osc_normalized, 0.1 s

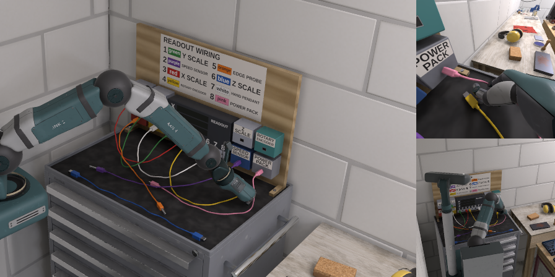R 671 -359 6, 52 30 -80, 14 -95 -27, 0, tips 49 57 111, 21 43 118, 5 40 64. Base. Camera -689 -1315 1118, 68 56 -48, 66 -75 6

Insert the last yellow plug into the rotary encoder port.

[0.004, 0.022, 0.000, 0.023, -0.010, -0.023, 1.00, 0.000, 0.000, 0.000, 0.000, 0.000, 0.000, 0.000, 0.000, 0.000, 0.000, 0.000, 0.000]
